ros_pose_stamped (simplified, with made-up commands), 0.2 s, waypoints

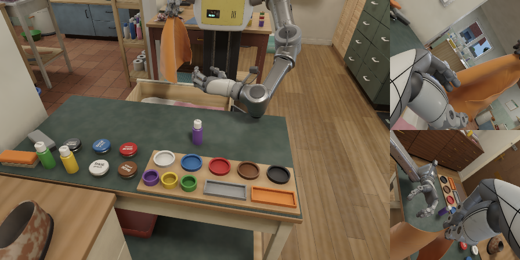R 572 -156 1142, 19 -6 -98, 71 70 9, 0, tips 17 42 136, 27 53 135, 6 53 137, -11 52 131. L 632 -29 959, -87 -48 7, -48 87 0, 46, tips 13 -19 134, 25 -82 135, 6 -82 135, -11 -83 132. Base. Camera 1506 62 1376, -77 -11 -63, -15 99 0
right_pose: {position: {x: 0.5721, y: -0.1562, z: 1.1424}, orientation: {x: 0.386, y: 0.917, z: 0.007, w: 0.099}}
right_gripper: {position: 0.0000}
right_thumb: {thumb_x: 0.0170, thumb_y: 0.0419, thumb_z: 0.1357}
right_index: {index_x: 0.0269, index_y: 0.0531, index_z: 0.1354}
right_middle: {middle_x: 0.0064, middle_y: 0.0534, middle_z: 0.1366}
right_ring: {ring_x: -0.0109, ring_y: 0.0517, ring_z: 0.1309}
left_pose: {position: {x: 0.6317, y: -0.0293, z: 0.9588}, orientation: {x: 0.170, y: -0.661, z: 0.183, w: 0.708}}
left_gripper: {position: 0.0465}
left_thumb: {thumb_x: 0.0134, thumb_y: -0.0192, thumb_z: 0.1344}
left_index: {index_x: 0.0246, index_y: -0.0815, index_z: 0.1354}
left_middle: {middle_x: 0.0062, middle_y: -0.0822, middle_z: 0.1352}
left_ring: {ring_x: -0.0112, ring_y: -0.0828, ring_z: 0.1315}
base: {forward: 0.0000, left: 0.0000, turn_left: 0.000}

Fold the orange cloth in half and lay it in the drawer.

right_pose: {position: {x: 0.5716, y: -0.1553, z: 1.1431}, orientation: {x: 0.386, y: 0.917, z: 0.007, w: 0.099}}
right_thumb: {thumb_x: 0.0190, thumb_y: 0.0589, thumb_z: 0.1307}
right_index: {index_x: 0.0234, index_y: 0.0442, index_z: 0.1321}
right_middle: {middle_x: 0.0062, middle_y: 0.0479, middle_z: 0.1335}
right_ring: {ring_x: -0.0109, ring_y: 0.0520, ring_z: 0.1313}
left_pose: {position: {x: 0.6314, y: -0.0283, z: 0.9585}, orientation: {x: 0.170, y: -0.661, z: 0.182, w: 0.708}}
left_gripper: {position: 0.0458}
left_thumb: {thumb_x: 0.0134, thumb_y: -0.0202, thumb_z: 0.1344}
left_index: {index_x: 0.0247, index_y: -0.0814, index_z: 0.1358}
left_middle: {middle_x: 0.0062, middle_y: -0.0821, middle_z: 0.1352}
left_ring: {ring_x: -0.0112, ring_y: -0.0826, ring_z: 0.1315}
base: {forward: 0.0000, left: 0.0002, turn_left: 0.000}
